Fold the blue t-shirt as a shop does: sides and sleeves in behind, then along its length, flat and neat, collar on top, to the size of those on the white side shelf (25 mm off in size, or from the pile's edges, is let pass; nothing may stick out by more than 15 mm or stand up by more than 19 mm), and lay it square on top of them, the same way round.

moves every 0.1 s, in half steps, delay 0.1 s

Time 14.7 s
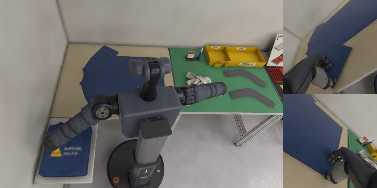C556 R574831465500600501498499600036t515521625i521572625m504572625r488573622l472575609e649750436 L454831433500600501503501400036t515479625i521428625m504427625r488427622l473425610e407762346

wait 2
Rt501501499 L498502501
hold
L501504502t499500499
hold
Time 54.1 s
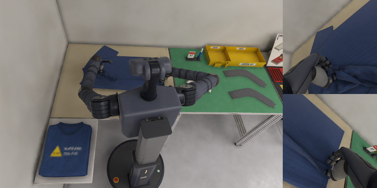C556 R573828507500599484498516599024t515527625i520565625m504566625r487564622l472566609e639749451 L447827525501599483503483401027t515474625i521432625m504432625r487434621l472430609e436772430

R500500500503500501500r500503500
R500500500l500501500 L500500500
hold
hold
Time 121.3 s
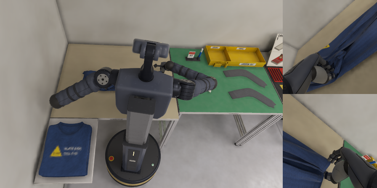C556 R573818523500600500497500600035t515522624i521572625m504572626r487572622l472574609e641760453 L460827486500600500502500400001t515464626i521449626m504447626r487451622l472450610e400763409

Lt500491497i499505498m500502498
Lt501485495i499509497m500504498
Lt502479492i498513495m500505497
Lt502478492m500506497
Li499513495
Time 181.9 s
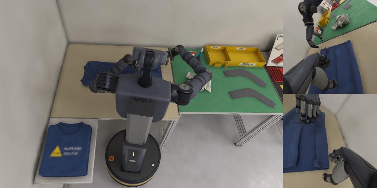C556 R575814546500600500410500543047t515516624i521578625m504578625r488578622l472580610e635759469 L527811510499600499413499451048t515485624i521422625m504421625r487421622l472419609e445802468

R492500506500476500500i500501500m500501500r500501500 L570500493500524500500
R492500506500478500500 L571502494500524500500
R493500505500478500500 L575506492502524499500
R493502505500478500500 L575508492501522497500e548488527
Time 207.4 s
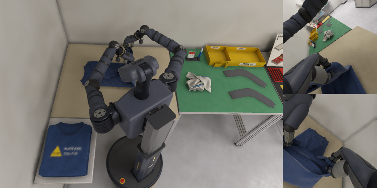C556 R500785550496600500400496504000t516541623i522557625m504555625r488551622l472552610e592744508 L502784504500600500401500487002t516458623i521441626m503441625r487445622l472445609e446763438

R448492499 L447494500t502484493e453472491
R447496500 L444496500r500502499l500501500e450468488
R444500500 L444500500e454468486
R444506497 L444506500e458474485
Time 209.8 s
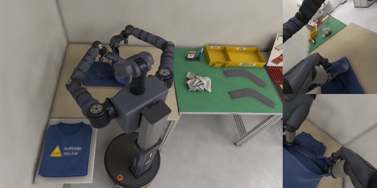C556 R474787550496600500400496504000t516541623i522557625m504555625r488551622l472552610e572746519 L475787504500600500401500487002t516458623i522442626m503441625r487446622l472446609e419758435

R517500476 L517500476 B516500500
R517500476 L517500476 B515500500
R516500477 L516498477e490500492 B514500500
R515498480 L517498479 B513500500
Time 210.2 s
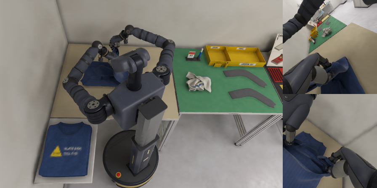C556 R474787550497600500400497504000t516541623i522557625m504555625r488551622l472552610e574746523 L475787504500600500401500487002t516458623i522442626m503441625r487446622l472446609e413760439

R514498481 L514500481 B511500500
R512500482 L510500483 B510500500
R510500486 L510500486 B508500500
R506498491 L508500490 B506500500
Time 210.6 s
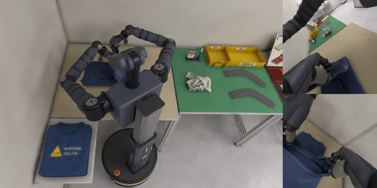C556 R474787550496600500400496504000t516541623i522557625m504555625r488551622l472552610e575746526 L475787504500600500401500487002t516458623i522442626m503441625r487446622l472446609e408760442

R504498492 B504500500
L502498496
R502500499
hold
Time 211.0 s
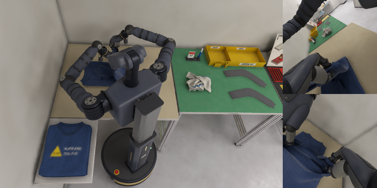C556 R474787551497600500400497504000t516541623i522557625m504555625r488551622l472552610e575745527 L475787504500600500401500487002t516458623i522442626m503441625r487446622l472446609e407761443

hold
hold
hold
R487502499 L487502499
R474506498501500497500 L476506500
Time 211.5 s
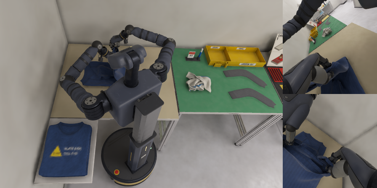C556 R474787550497600500400497504000t516541623i522557625m504555625r488551622l472552610e575745527 L475787504500600500401500487002t516458623i522442626m503441625r487446622l472446609e407761443

R466510499 L466510499501500497500
R461512500501500497500 L460512498
R460514501501500497500 L458514500501500497500
R457514501501500497500 L457516501501500497500
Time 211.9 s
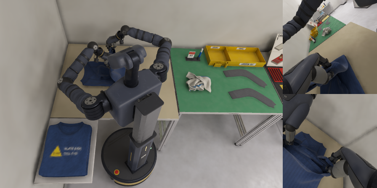C556 R466789550499600500400499504000t516541623i522557625m504555625r488551622l472552610e568747529 L467789504501600501401502487002t516458623i522442626m503441625r487446622l472446609e404762440

R454518500499500496500 L456520499501500497500
R454520500499500496500 L454522500501500497500
R454522500501500497500 L452524501501500497500
R454526500502500496500 L454524500499500496500
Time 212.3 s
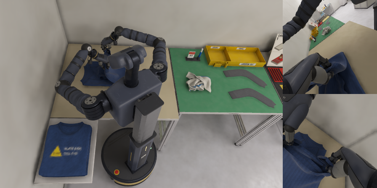C556 R456794551502600500400502504000t516541623i522556625m504555625r488551622l472552610e557748531 L457794504504600501401504487002t516458623i522442626m503441625r487446622l472446609e401765435

R454528500501500494500 L456526499499500496500
R456528499 L456528499501500497500
R458530500501500497500 L458532500501500494500
R461532500499502496500 L461534500501500494500
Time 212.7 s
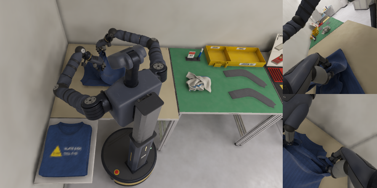C556 R446800551505600500400505504000t516541623i522556625m504555625r488551622l472552610e545751531 L447800504507600501401507487002t516458623i522441626m503441625r487446622l472446609e399767431

R464534501499502496500e455502495 L463534499499500496500
R468534500501500497500e459504494 L466532499499500496500
R471530500502500496500 L471530500502500496500
R473530499 L474530501
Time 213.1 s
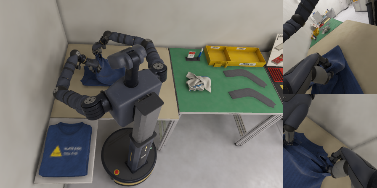C556 R439808551509600499400509505000t516541623i522556625m504555625r488551622l472552610e535752529 L439807504512599501401512487002t516458623i522441626m503441625r487446622l472446609e398770428

R477526499 L477528499501500497500
R483522500501500497500 L483522500
R490512500 L490512500
hold
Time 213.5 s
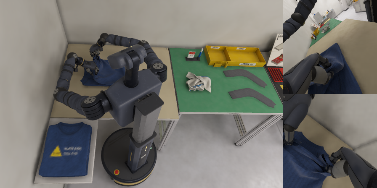C556 R434813551511599500401511505000t516541623i522556625m504555625r488551622l472552610e528755527 L435813504513599502402513487002t516458623i522441626m503441625r487446622l472446609e399773427

R500500500
hold
hold
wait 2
R497502499 L496504501501500494500
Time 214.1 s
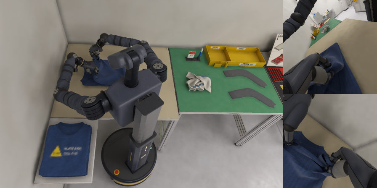C556 R434813551511599500401511505000t516541623i522556625m504555625r488551622l472552610e527755527 L435813504513599502402513487002t516458623i522441626m503441625r487446622l472446609e399773427

R493506500499500498500 L490508500502500492500
R487510499499500496500 L489512498500502493500
R486512500 L486514497502502492500
R486512500499498496500 L484516499502502489500
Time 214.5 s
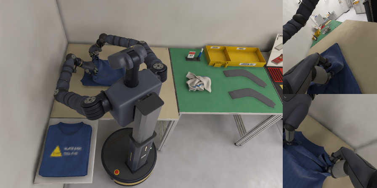C556 R432815551512599499401512505000t516541623i522556625m504555625r488551622l472552610e525755526 L433815504517598502402518488002t516458623i522441626m503441625r487446622l472446609e399774426

R487514499499498496500 L484516499500504490500
R487516499501500494500 L486516497500504490500
R488518501501500494500 L488518496502502489500
R488516501499500496500 L489518498502502489500
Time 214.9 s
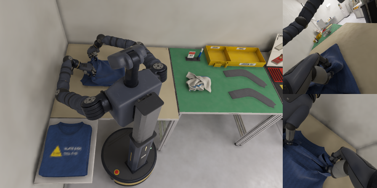C556 R429818551516599499401516504000t516541623i522556625m504555625r488551622l472552610e517756523 L430819504527596502404527491002t516458623i522441626m503441625r487446622l472446609e401776427

R490516500499500496500 L489516498500504490500
R492518498501500494500 L492516498500504490500
R492516498501500494500 L494514499502502492500
R493514500 L493512497500502493500
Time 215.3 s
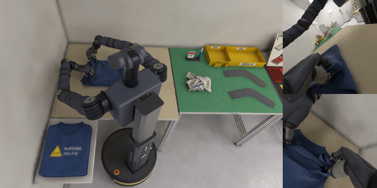C556 R427822551520598499402520504000t516541623i522556625m504555625r488551622l472552610e513757521 L428822504534594503406534493002t516458623i522441626m503441625r487446622l472446609e403776429

R496510501501500497500 L494508499501502494500
R497506499 L497504499
hold
hold
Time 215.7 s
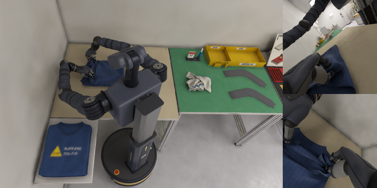C556 R426824551522598499403522504000t516541623i522556625m504555625r488551622l472552610e509758518 L428824503538593503408538494002t516458623i522441626m503441625r487446622l472446609e404777430

hold
hold
hold
R501500502
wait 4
L500500500499500498500
hold
hold
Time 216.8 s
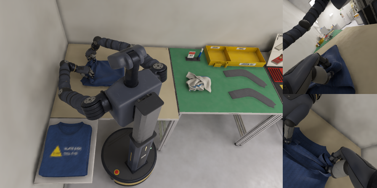C556 R426824551522598499403522504000t516541623i522556625m504555625r488551622l472552610e509758518 L427824503538592502408538494002t516458623i522441626m503441625r487446622l472446609e404777430

hold
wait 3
R497500499498502501500t501517493i498489496 L497502499t501485494
R494500499499504503500t500508497i499494498m500499499r500504500l500504500 L494502499498500501500t500494498i499507498m501503499r500498500l500496500
R493500497501504504500t499495500i499503499m500506500r500507500l500511500 L493500500499502506500t499506501i499499499m501498500r500493500l499491500
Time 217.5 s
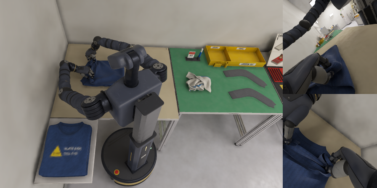C556 R426824551521598498402521505000t516541623i521557625m504555625r488551622l472552610e509758518 L427824503538592502408538494002t516458623i522441626m503441625r487446622l472445609e405777431

R492500498500502507500t499493501i500503500m500505501r500507499l500510500 L492500498500502510500t499509502i499497500r500493500l500492500
R491500497501500512500t499483501i500513500m500514501r500511500l500510500 L492500498499500513500t499519501i500488499m500489499r500486499l500490500
R491500497502500513500t500482501i500513501r500514500l500511500 L490498500499498516500t500518501i500487500m500489500r501491500l500490500e484488491
R488500496501500516500t500490500i500509500r500510500l501508500 L487498499499500520500t500510500i500492500m500493500r500493500l501491500
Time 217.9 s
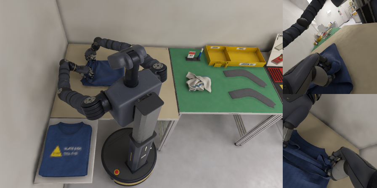C556 R424824550515599499401515506021t515529624i521565625m504565625r488562621l472565610e511759519 L425825503531595501405531494023t515472625i521434625m504434625r487434621l472434609e404775430

R485500496500500517500r500506500l500506500 L486498500500500522500t500501500i500498500
R482500498501500519500t500501500 L483500500499500523500i500501500
R479498498501500519500 L480500499499500523500r500499500
R478500496501500516500 L478498500499500520500
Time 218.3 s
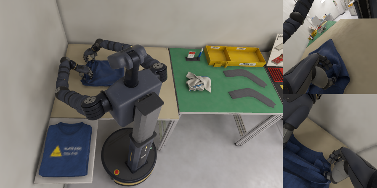C556 R419824550501600500400501506033t515523624i521571625m504571625r488570621l472572610e514762520 L421825503514599500401514494032t515477625i521429625m504430625r487430622l473427609e400773429

R479500498502500513500 L477498499500500517500
R479500498501500512500 L479500498499500513500
R481500496500500510500 L482500498500500510500
R488500496 L488498501499500506500
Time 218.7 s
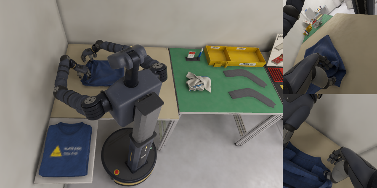C556 R414824549492600500401492506033t515523624i521571625m504571625r488570621l472573610e514764519 L415825503502600500400502494032t515477625i521430625m504430625r487429622l473427609e399770428

hold
hold
hold
hold
R497488499 L499490498
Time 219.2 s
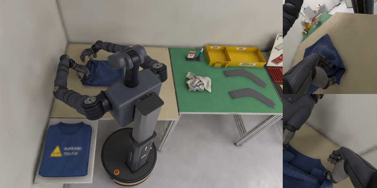C556 R413824549490600500401490506033t515523624i521571625m504571625r488570621l472573610e513765518 L414824503501600499400501494032t515477625i521430625m504430625r487429622l473427609e398769429

R497476499 L496480498
R497468499 L496474498501500502500
R499468498502500499500e505478511 L498472497
R499470498 L497470495
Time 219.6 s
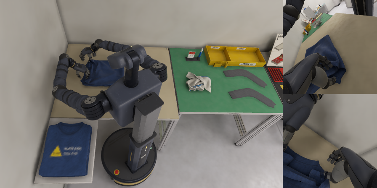C556 R413820549490600500401490506033t515523624i521571625m504571625r488570621l472573610e514763519 L414821503500600500400500494032t515477625i521430625m504430625r487429622l473427609e397768428

R501474497 L497470495
R505480494 L500472493500496500500
R512482492499498498500 L504474488500494500500
R518484487501496497500 L507476483500494500500
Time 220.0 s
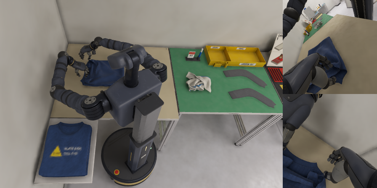C556 R413814548491600501401490506033t515523624i521571625m504571625r488570621l472573610e516760521 L413814502500600500400500493032t515477625i521430625m504430625r487429622l473427609e395766426

R522486482 L508476477500494500500e481496472
R528488478500498500500 L510478472500492500500e477494467
R533490474 L512478468500492500500
R539492473499498498500 L515482465499494498500
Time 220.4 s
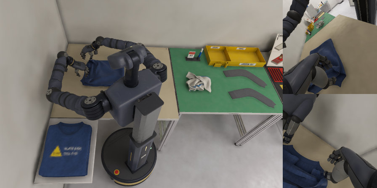C556 R418811545492600501400492504033t515523624i521571625m504571625r488570621l472573610e522758524 L415809497499600500401499488032t515477625i521430625m504430625r487429622l473427609e391766420

R541494472499496498500 L515484465499494498500
R539496473 L515488465500494500500
R539496473499498498500e544492511 L515492465500496500500
R536496475 L513494469500496500500
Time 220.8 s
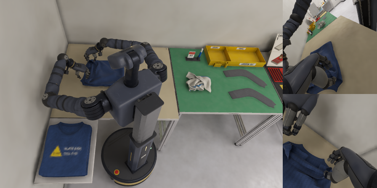C556 R427810538492600501400492502033t515523624i521571625m504571625r488570621l472573610e533758527 L418805489499600500402499483032t515477625i521430625m504430625r487429622l473427609e387766411

R530498480 L511496473
R518502487 L509498484499498498500
hold
R500500500
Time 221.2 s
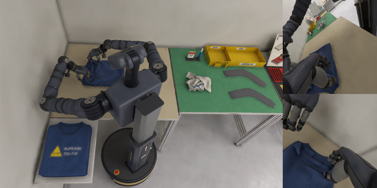C556 R433809534492600501400492502033t515523624i521571625m504571625r488570621l472573610e540757529 L421804483500600500402500480032t515477625i521430625m504430625r487429622l473427609e385767406

L498500501
R500500500500498500500
hold
R502506492499500503500
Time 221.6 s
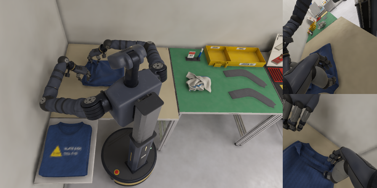C556 R433809534493600500400493501033t515523624i521571625m504571625r488570621l472573610e540757529 L421805484500600500402500480032t515477625i521430625m504430625r487429622l473427609e385767406

R504520481498500508500
R506534474501498512500
R508540470502498513500
R508540473499500513500
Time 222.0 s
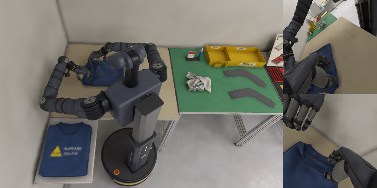C556 R434814531487599500401487501033t515523624i521571625m504571625r488570621l472573610e543761528 L421804484500600500402500480032t515477625i521430625m504430625r487429622l473427609e385767406

R505538479498500511500
R503534486500500507500
R502528492
R494520495
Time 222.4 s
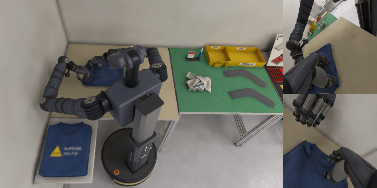C556 R435822526479598500402479500033t515523624i521571625m504571625r488570621l472573610e547767526 L421804484500600500402500480032t515477625i521430625m504430625r487429622l473427609e385767406

R482510498
R477504499
R476500500
R476500500e476496500
